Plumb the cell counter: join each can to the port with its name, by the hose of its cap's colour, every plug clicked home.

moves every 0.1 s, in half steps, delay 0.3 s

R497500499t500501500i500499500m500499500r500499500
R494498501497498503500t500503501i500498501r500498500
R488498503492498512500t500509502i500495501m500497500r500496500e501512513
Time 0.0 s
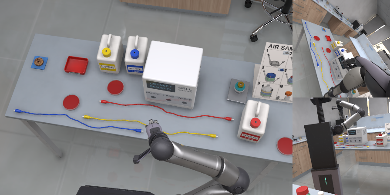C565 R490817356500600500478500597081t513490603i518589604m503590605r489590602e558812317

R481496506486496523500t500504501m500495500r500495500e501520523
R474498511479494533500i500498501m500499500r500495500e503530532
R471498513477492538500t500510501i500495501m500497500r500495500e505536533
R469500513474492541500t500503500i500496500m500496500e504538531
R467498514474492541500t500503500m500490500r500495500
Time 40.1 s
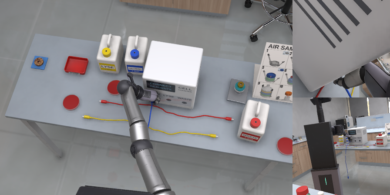C565 R487903433511599508599490488009t508526605i516549606m503548606r489543601e477859359

hold
hold
hold
hold
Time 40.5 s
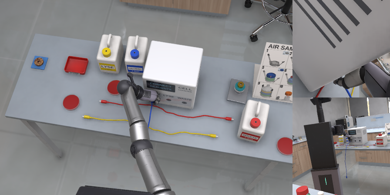C565 R487903433511599508599490488009t508526605i516549606m503548606r489543601e477859359

hold
hold
hold
hold
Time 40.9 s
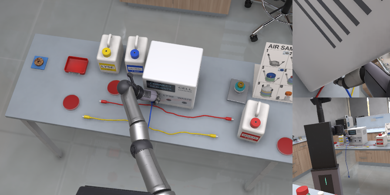C565 R487903433511599508599490488009t508526605i516549606m503548606r489543601e477859359

hold
hold
hold
hold
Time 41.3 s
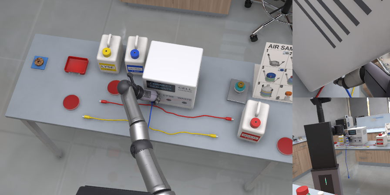C565 R487903433511599508599490488009t508526605i516549606m503548606r489543601e477859359

hold
hold
hold
hold
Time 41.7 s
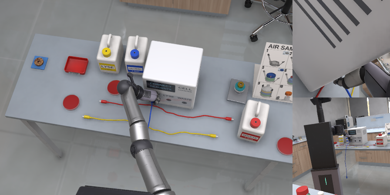C565 R487903433511599508599490488009t508526605i516549606m503548606r489543601e477859359

hold
hold
hold
hold
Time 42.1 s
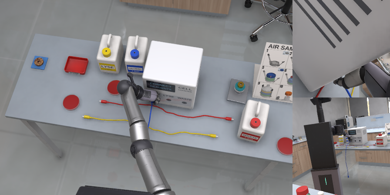C565 R487903433511599508599490488009t508526605i516549606m503548606r489543601e477859359

hold
Rt507527489i501483493r501499500
hold
Ri499482492
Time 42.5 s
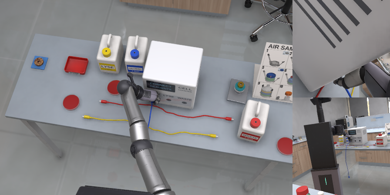C565 R487903433511599508599490488009t508526605i516549606m503548606r489543601e477859359

Ri496480491m501490495
Ri495484494m501491496r500498499
hold
hold
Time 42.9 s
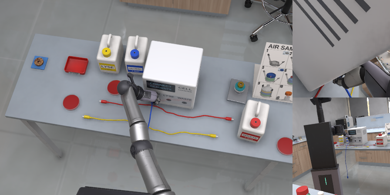C565 R488903432511599508599490488009t511526605i522548606m503547606r490543602e477859359

hold
hold
hold
hold
